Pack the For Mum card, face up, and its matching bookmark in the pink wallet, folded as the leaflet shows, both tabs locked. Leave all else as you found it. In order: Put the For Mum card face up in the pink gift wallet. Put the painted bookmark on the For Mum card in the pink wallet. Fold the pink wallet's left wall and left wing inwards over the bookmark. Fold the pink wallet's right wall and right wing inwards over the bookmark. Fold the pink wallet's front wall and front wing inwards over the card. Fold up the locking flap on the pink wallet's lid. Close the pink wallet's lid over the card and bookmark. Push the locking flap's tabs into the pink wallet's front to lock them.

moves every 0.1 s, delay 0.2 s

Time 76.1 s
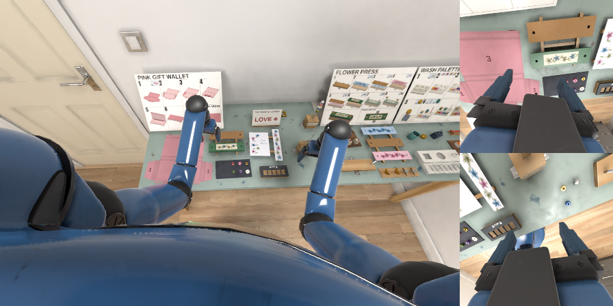C561 R587681338501600501598500478091e563646264 L476681369515598515596490472094e453648285 E513561

R492504514503497500500 L525501499517500477500
R493504514503498499506 L526501499515498477495
R493504515503498499500 L525500499513496477500
R492504514502497500497 L524500499511495477500
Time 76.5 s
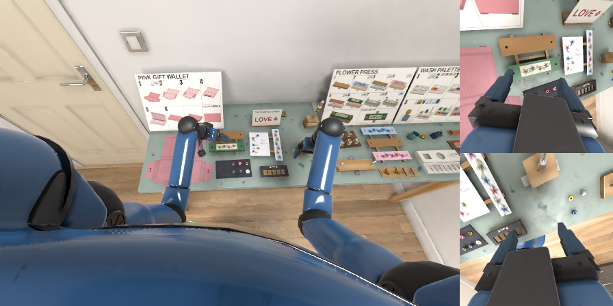C561 R583683345501600506598500482082e562645267 L487681369546580539588466467089e450652269 E513561

R492504514502497500500 L523500498509493477500
R492504514502498500497 L522499497508491478500
R492504514503498500500 L522499497507490479500
R493504514503498499497 L521500498505490479497
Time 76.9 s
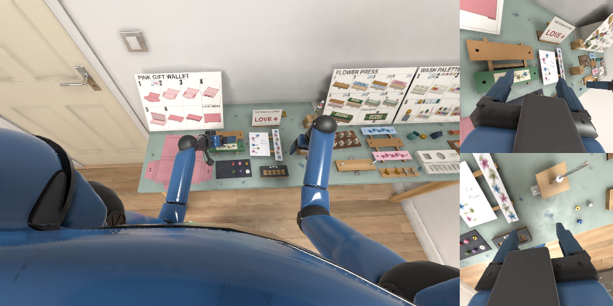C561 R580685351501600509599500486076e562644270 L498681368564554555575442469089e448653257 E513561

R493504514502498499500 L520501498504490480507
R492503514502498500497 L519501497503489481505
R492500515504498500500 L519502497501489483500
R493497515505498500496 L519502497499488484500
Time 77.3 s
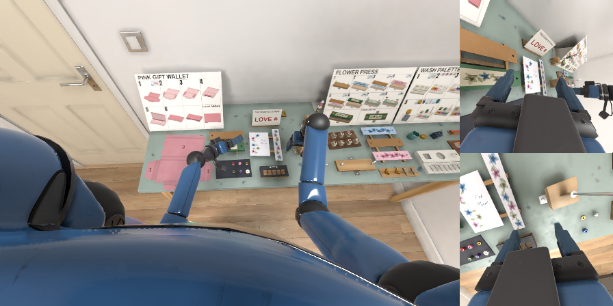C561 R576686358502599513599499490070e561643273 L508681367566528569557421477086e446652251 E513561

R493499514504498500500 L519502497498488485500
R492502514502498500497 L517503497498489487500
R494504511 L513504498497491491500
R496505507500499500500 L510503498497493494500
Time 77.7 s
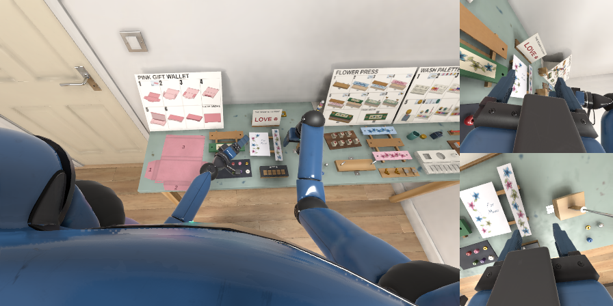C561 R573687364502598517600500493063e560641276 L515682366559518579543411488084e445652251 E513561

R496506505499499500500 L509498499499494494500
R496505505499499500497 L508499499498494494497
R496504508 L510503498496492494500
R494505511500499500497 L514505497493489493506
